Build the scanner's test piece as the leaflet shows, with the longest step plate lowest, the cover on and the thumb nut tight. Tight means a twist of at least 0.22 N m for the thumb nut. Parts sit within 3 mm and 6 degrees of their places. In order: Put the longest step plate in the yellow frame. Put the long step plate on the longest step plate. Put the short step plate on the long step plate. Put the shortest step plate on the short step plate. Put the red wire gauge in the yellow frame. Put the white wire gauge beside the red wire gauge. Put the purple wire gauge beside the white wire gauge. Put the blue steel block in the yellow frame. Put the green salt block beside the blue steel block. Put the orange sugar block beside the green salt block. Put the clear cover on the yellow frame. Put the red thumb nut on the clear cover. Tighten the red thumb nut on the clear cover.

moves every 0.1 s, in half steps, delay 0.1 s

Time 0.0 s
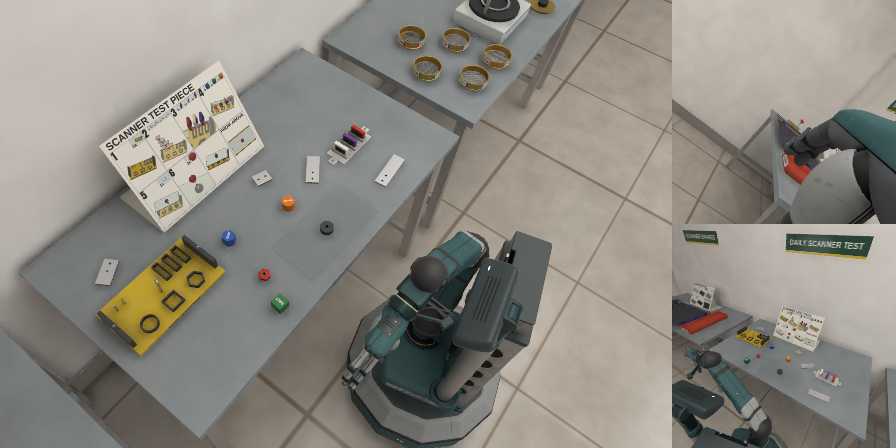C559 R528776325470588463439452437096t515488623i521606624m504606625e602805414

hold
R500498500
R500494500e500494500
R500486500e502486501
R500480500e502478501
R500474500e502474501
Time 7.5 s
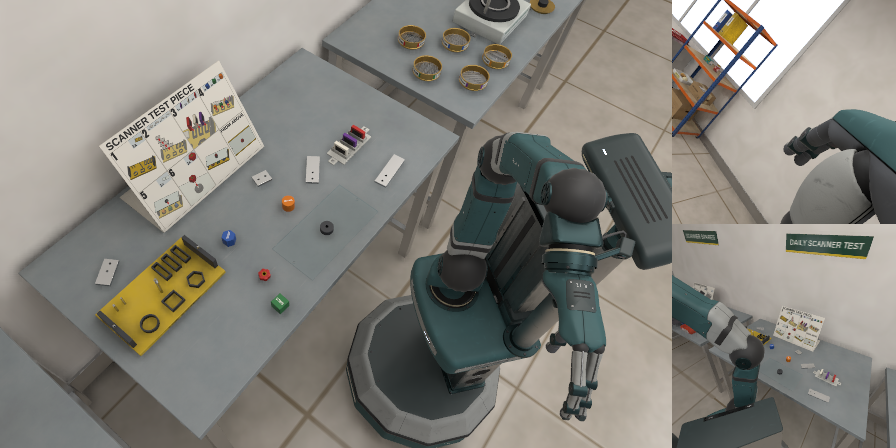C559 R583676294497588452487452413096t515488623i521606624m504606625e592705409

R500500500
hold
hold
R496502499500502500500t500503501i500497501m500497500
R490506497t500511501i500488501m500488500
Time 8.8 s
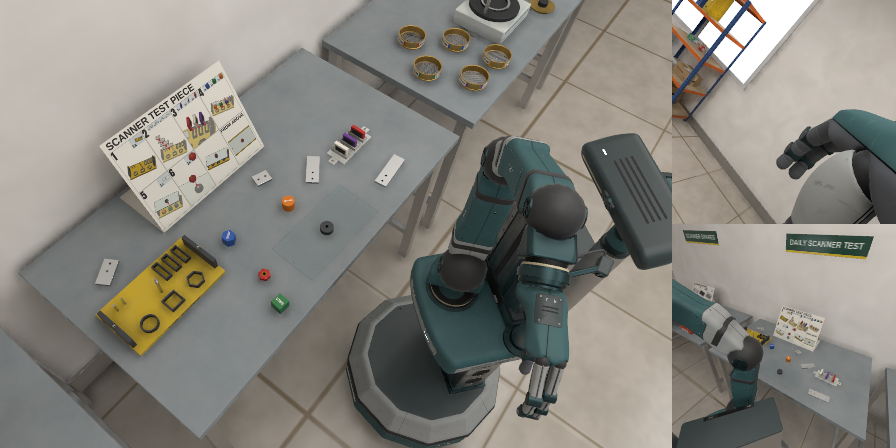C559 R572682292493589456477455413061t515510624i521585626m504586625e593705409

R429538496506518499500t500504500i500497500m500498500
R422540501506520499500t500494500i500503500
R417544507508520499500m500503500
R413546512508522499500
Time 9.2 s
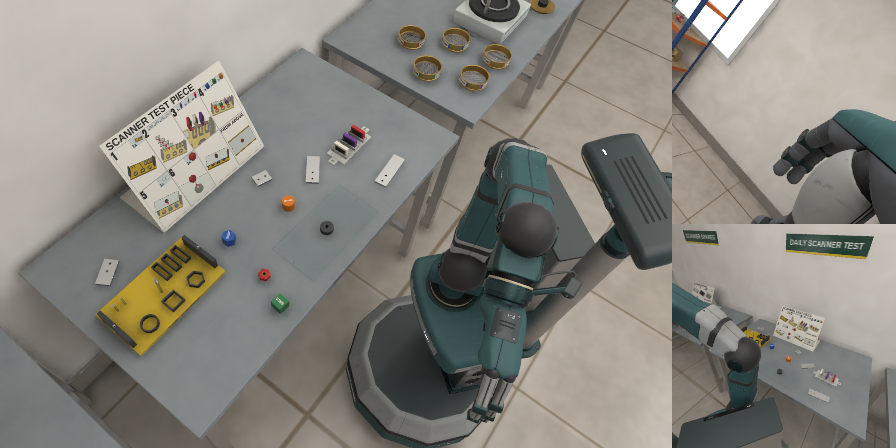C559 R558691291489591461466459415047t515518624i521579625m504581625e595704407

R411548517507522498500m500501500
R411550523507522498500
R410550527507522498500
R411552530507522498500
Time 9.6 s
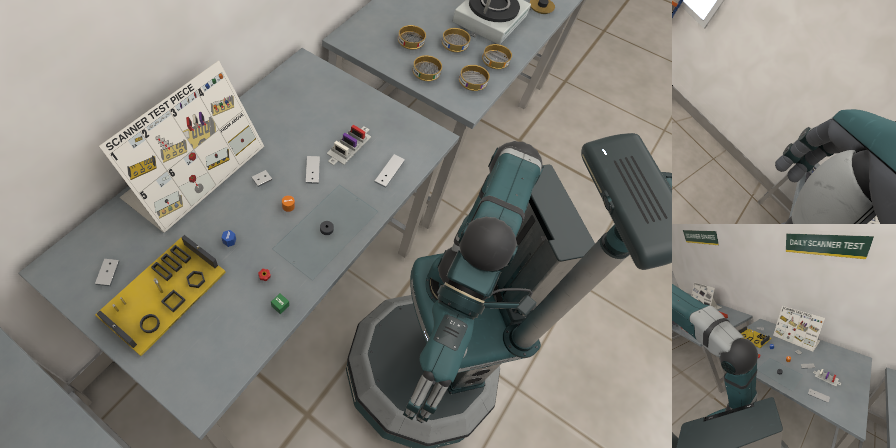C559 R540701294485593468452465420057t515511624i521583625m504583625e597704405

R411552536507522498500
R413552543507522498500
R415552547507522498500
R421552549505522497500
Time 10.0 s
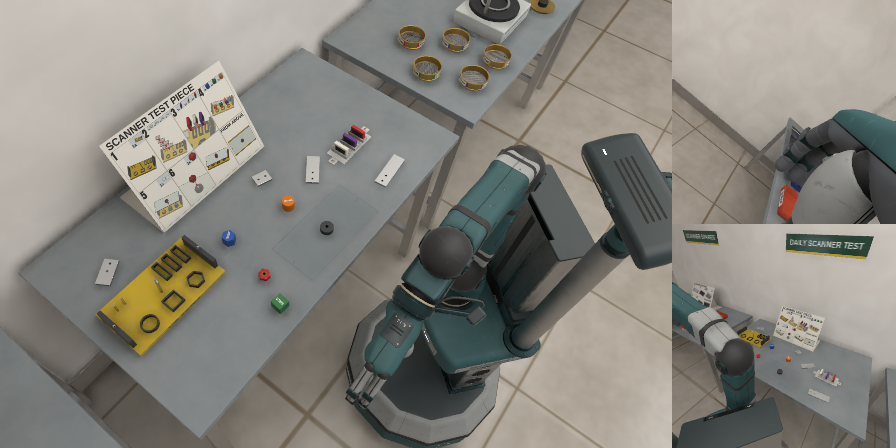C559 R522712301482595475439470427057t515511624i521583625m504583625e598704402

R423552553507522495500
R423552559507522495500
R428550563505522497500
R433550569505522497500
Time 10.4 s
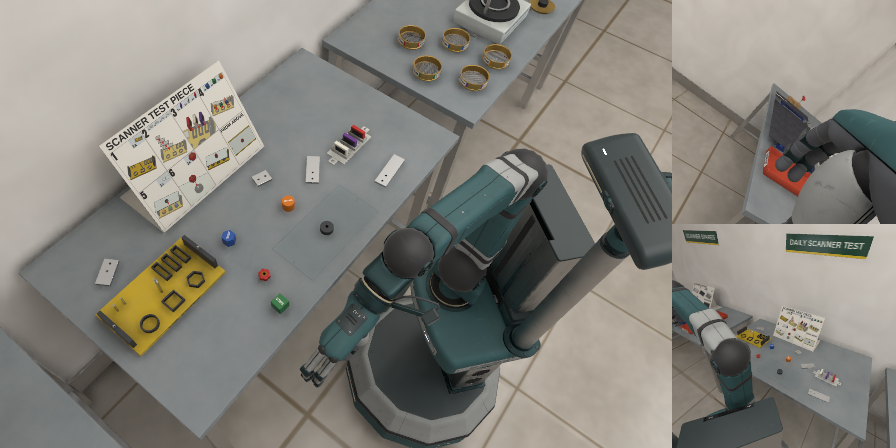C559 R507724312483597482427475437057t515511624i521583625m504583625e598704400

R438552573507522495500
R439552574505522494500
R442552577505522494500
R448552582505522494500
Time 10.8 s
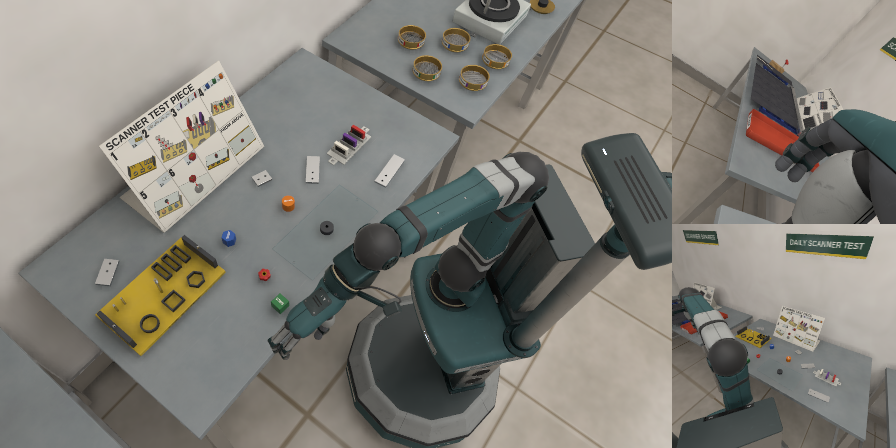C559 R494735326484598488417480449057t515511624i521583625m504583625e598704397

R456550585504522495500
R459552588504522495500
R465554590505522494500
R469558591505522494500
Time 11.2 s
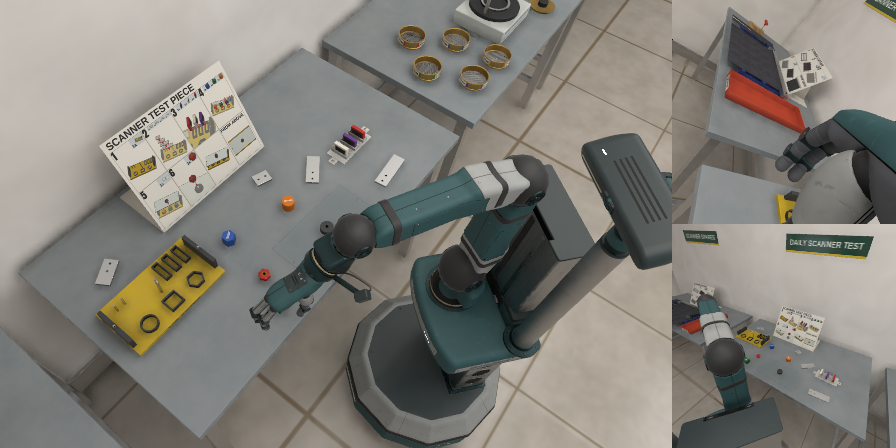C559 R485746343487599493408485462057t515511624i521583625m504583625e598703396

R474556592505522494500
R478552593504522493500
R482550591502522494500
R487548588502520494500
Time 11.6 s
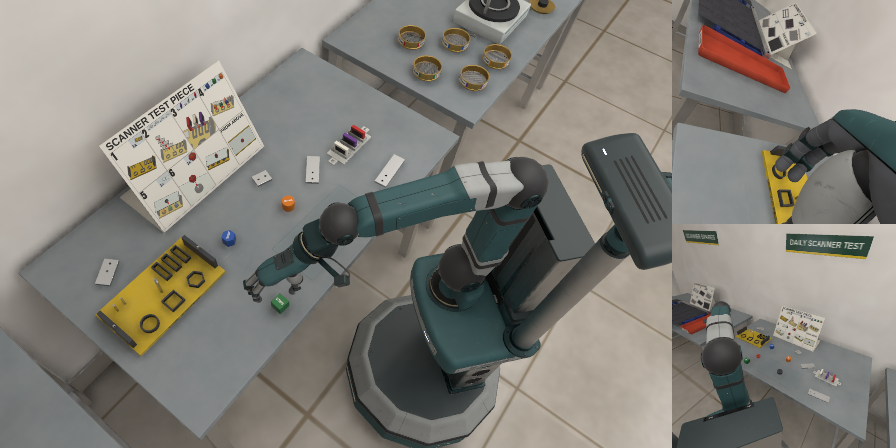C559 R479758361492600497403492477057t515511624i521583625m504583625e597703394

R494544583502518494500
R498540576502516494500
R501536568501514496500
R503532559503514497500
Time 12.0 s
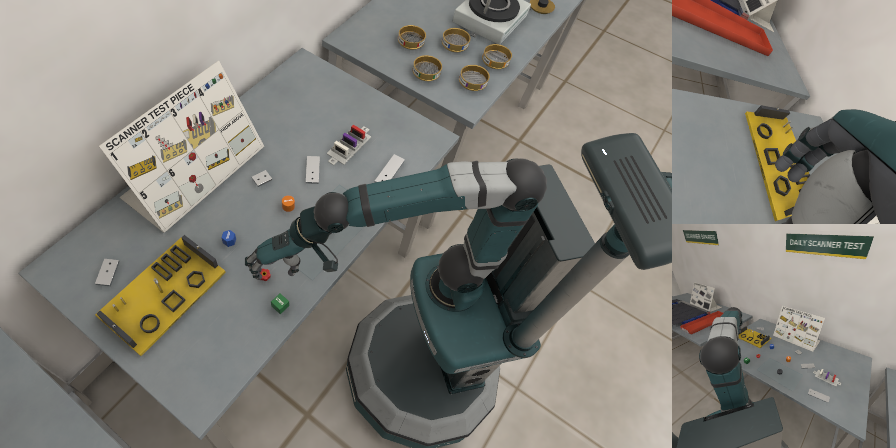C559 R478768377496600499400496491057t515511624i521583625m504583625e596703393

R504528552503512497500
R504522545501510496500
R503518534501508496500
R504514527501506498500
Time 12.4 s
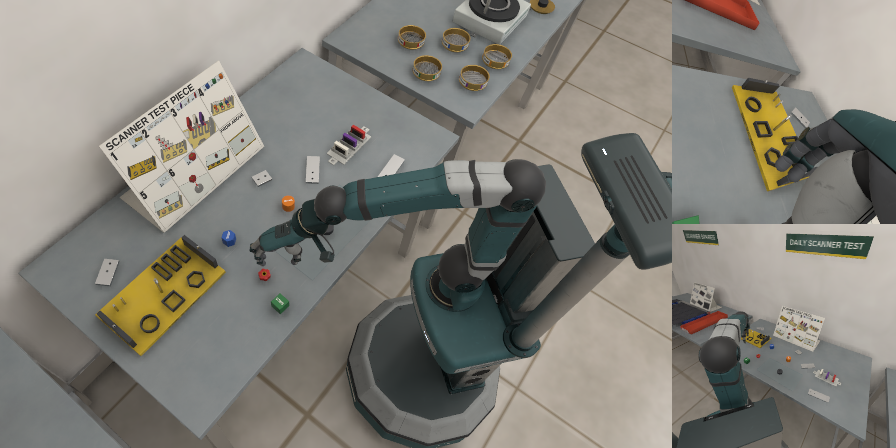C559 R479774388499600500400499500057t515511624i521583625m504583625e595703392

R504510521
R502506517501502498500
hold
R499500504500502500500
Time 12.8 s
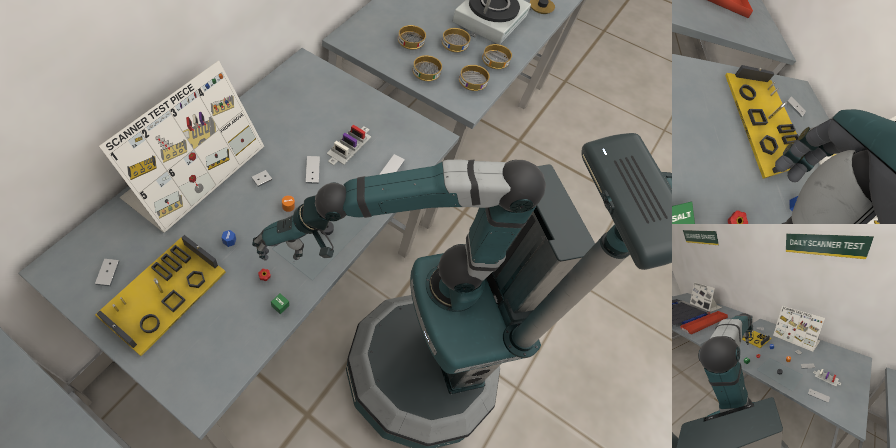C559 R480776392500600500400500503057t515511624i521583625m504583625e595703392

hold
hold
B500500501
B499500507
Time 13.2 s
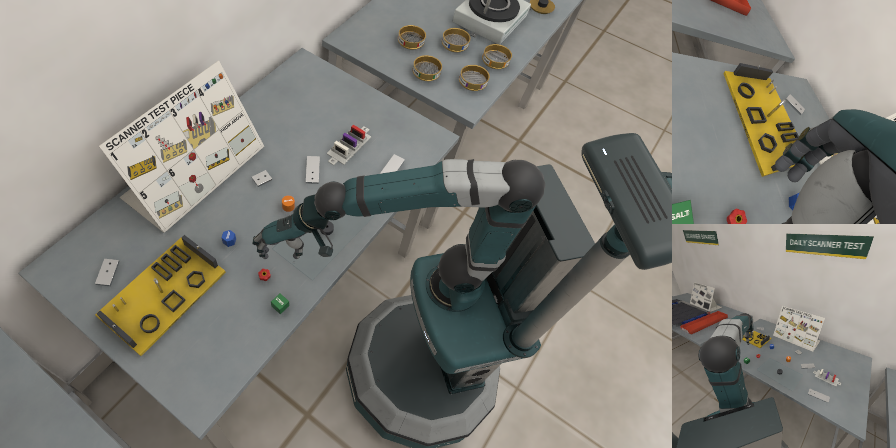C559 R480776393500600500400500504057t515511624i521583625m504583625e595703392

B497500518
B494500530
R501500498 B492500542
R501500498 B490500553
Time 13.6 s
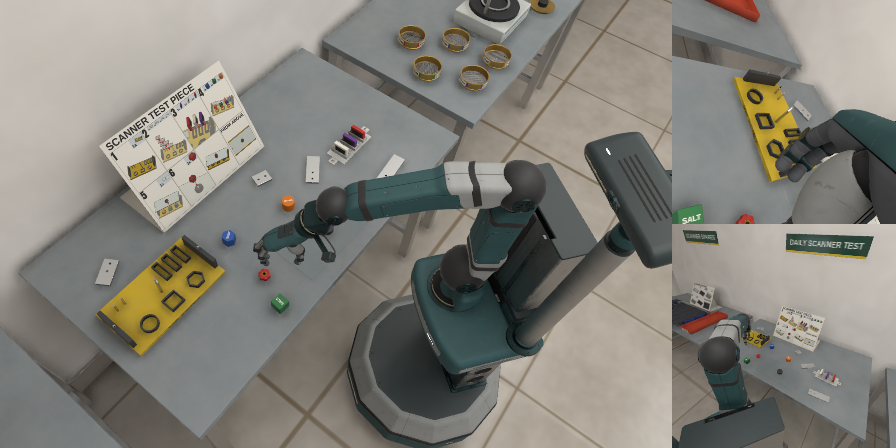C559 R481776387500600500400500499057t515511624i521583625m504583625e596703392

R500500497 B488499562
B487499569
R501498498500498500500 B486499574
B485499576
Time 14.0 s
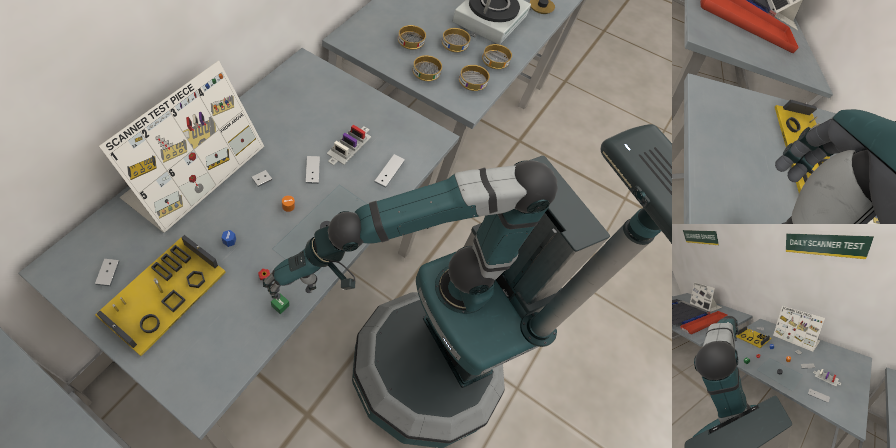C559 R490776366500600500402500481057t515511624i521583625m504583625e601703392

R500500500500500500500 B485499577
B486499576
B486499573
B487499567
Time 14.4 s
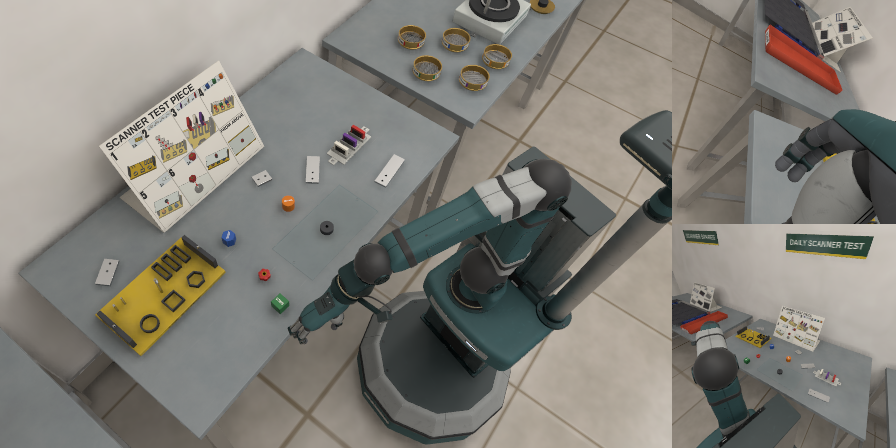C559 R505776343500600500409500459057t515511624i521583625m504583625e608703394

B489499559
R500500500 B491499549
B492500539
B494500527
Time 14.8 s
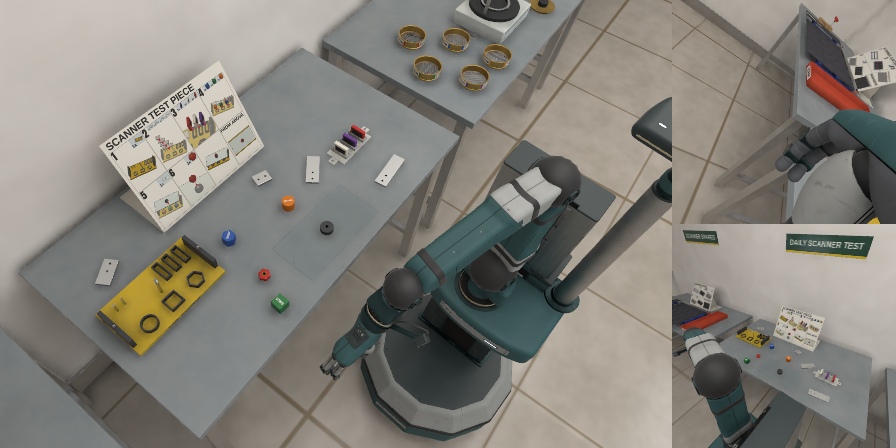C559 R521776327500600500418500443057t515511624i521583625m504583625e613703396

R499500502 B497500515
B497500504
B489500500
B476500499
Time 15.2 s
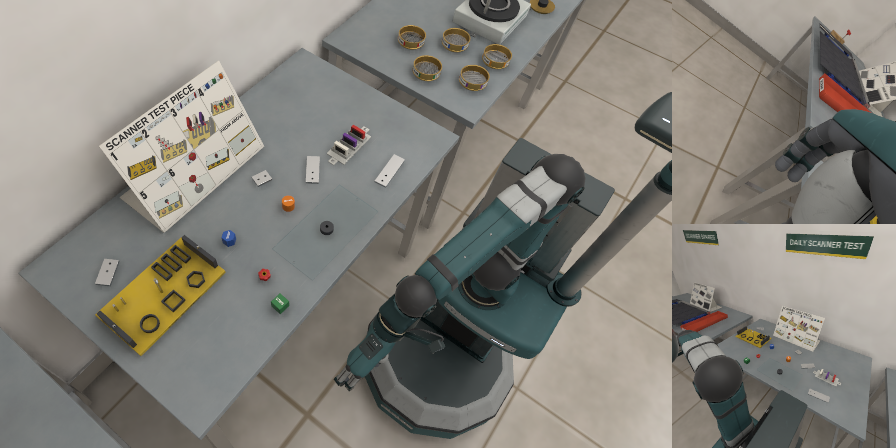C559 R526777324500600500421500439057t515511624i521583625m504583625e615703397

B463500499
B453500499
B445500499
B440500499
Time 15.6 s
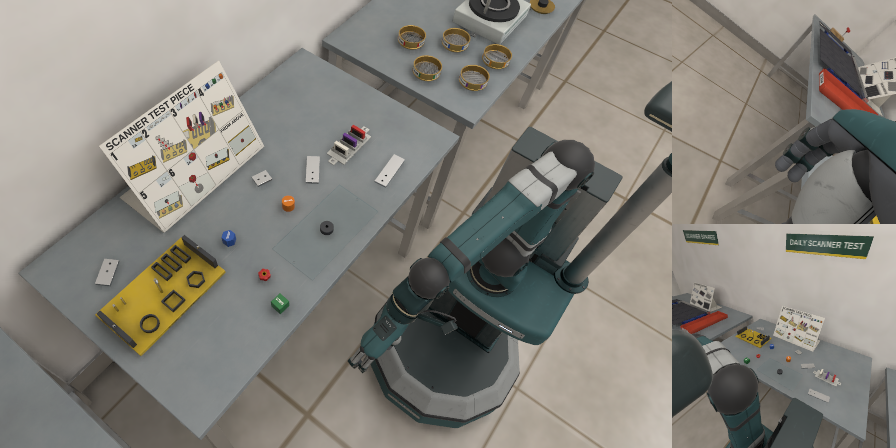C559 R535777335500600500421500439057t515511624i521583625m504583625e624703409

B436500499
B436500500
B439500500
B443500500
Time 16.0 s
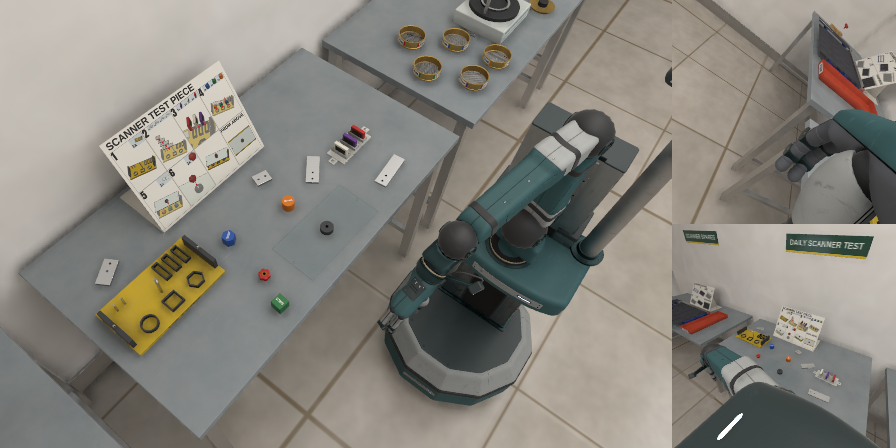C559 R551776357500600500421500439057t515511624i521583625m504583625e640703430

B451500499
B461500499
B472500500
B485500500
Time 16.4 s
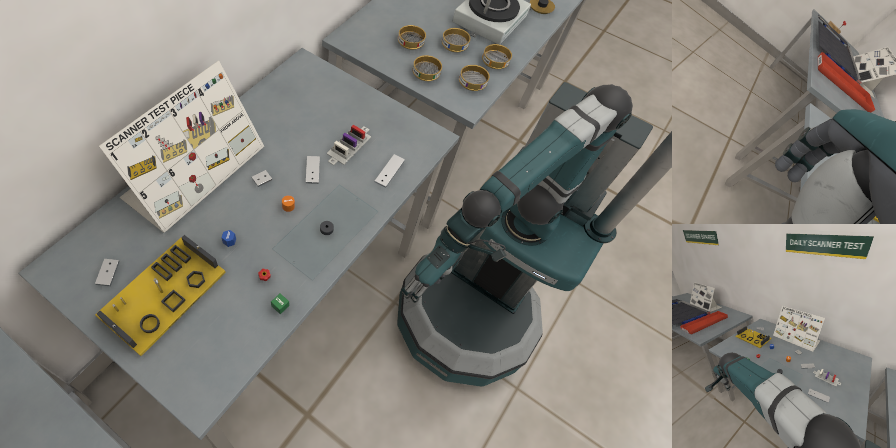C559 R565776374500600500421500439057t515511624i521583625m504583625e653703447

hold
hold
hold
hold
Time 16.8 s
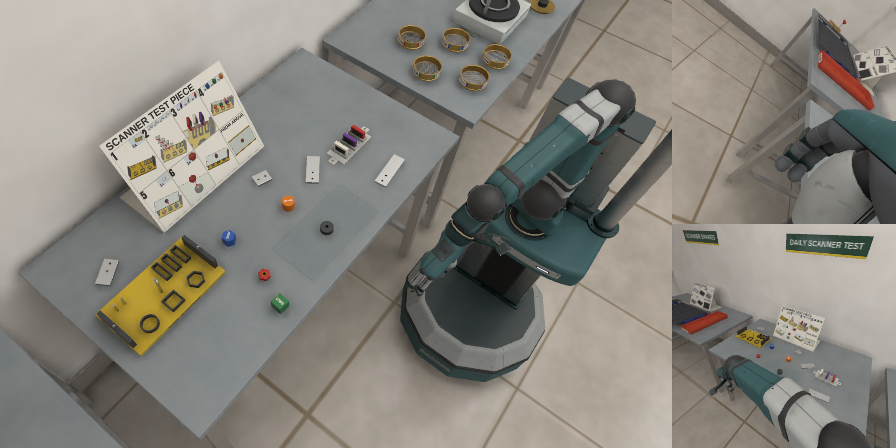C559 R566777377500600500421500439057t515511624i521583625m504583625e655703450

hold
hold
R496502505500502500500
R491502511500504500500
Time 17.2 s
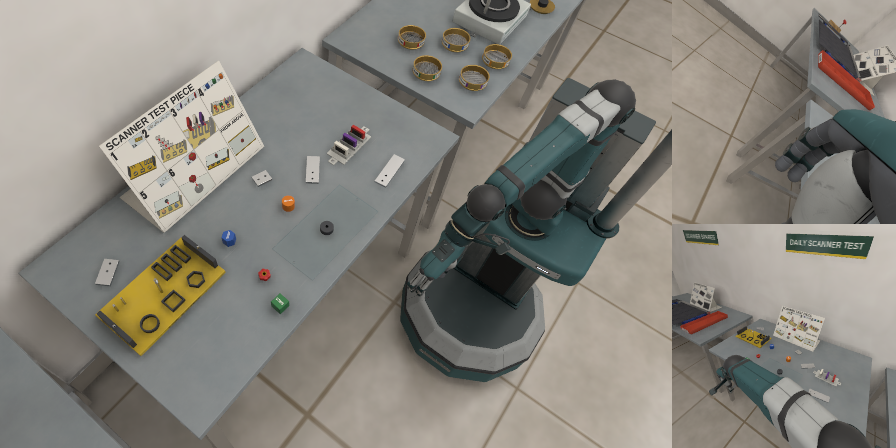C559 R567776377500600500421500439057t515511624i521583625m504583625e655703450

R485506519500506500500
R480508528500508500500
R474510538500512500500
R469512547500514500500
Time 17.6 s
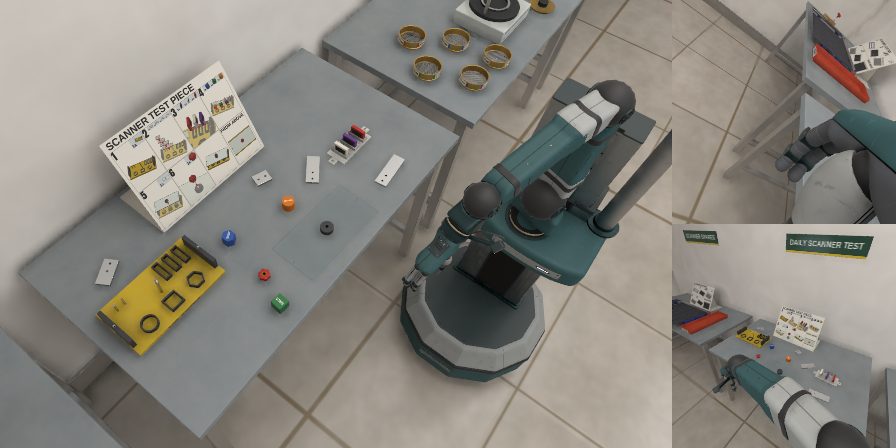C559 R564778381500600500418500442057t515511624i521583625m504583625e655703449

R463516558500518500500
R459520570500520500500
R457524581502522501500
R458526589502524501500
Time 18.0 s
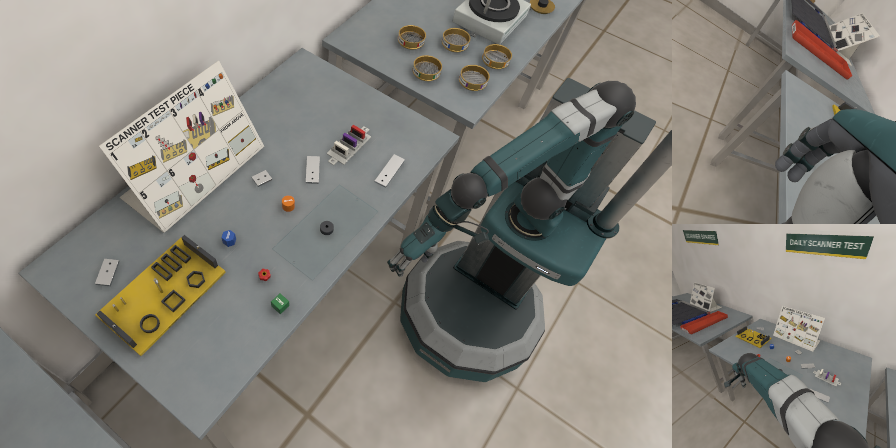C559 R557781392501600500411500454057t515511624i521583625m504583625e655703449

R460528594500526500500
R463528596500526500500
R465526600502526501500
R466524604502526501500
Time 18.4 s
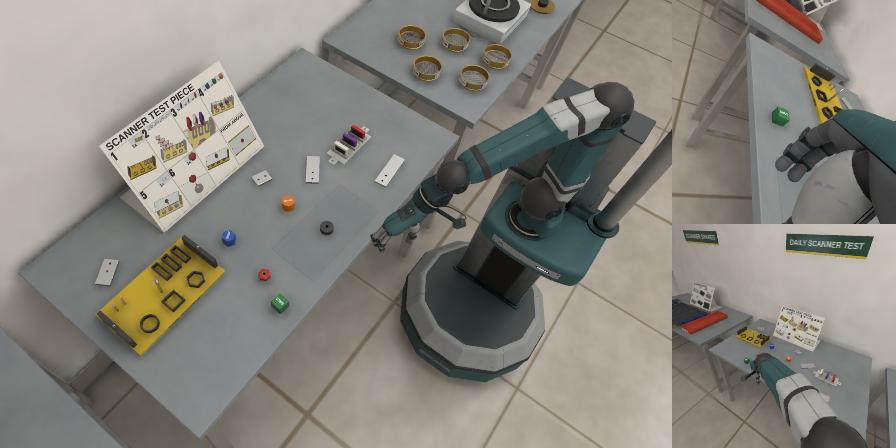C559 R549787410501600499404500471057t515511624i521583625m504583625e654703448

R471524605502526501500
R478526606502526501500
R487526608503526500500
R491524609503526500500
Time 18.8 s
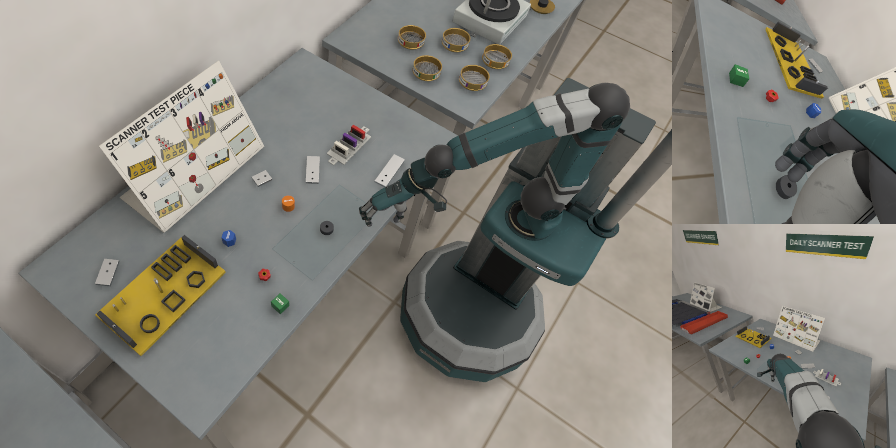C559 R543792431500600499401500490057t515511624i521583625m504583625e651703447

R497524608502526501500
R502524608502526501500
R509524606501526498500
R512524605501526498500
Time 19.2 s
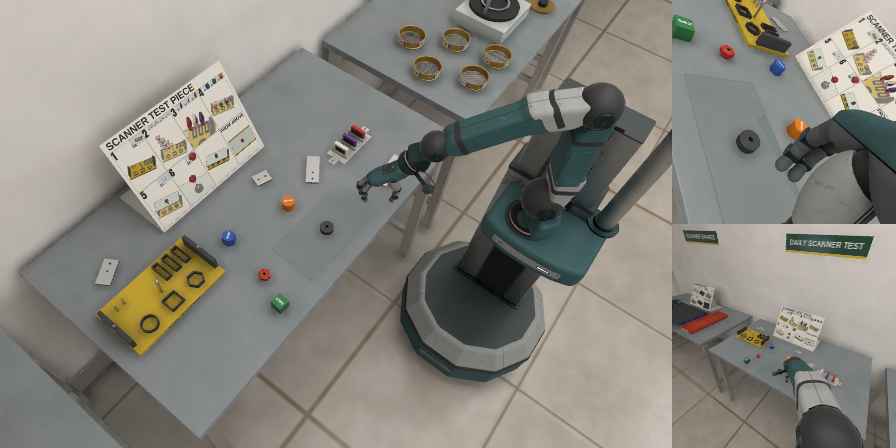C559 R542797452500600499400500509057t515511624i521583625m504583625e649703447

R516528606502526501500
R522530606502526501500
R526530604503526500500
R529528601503524500500
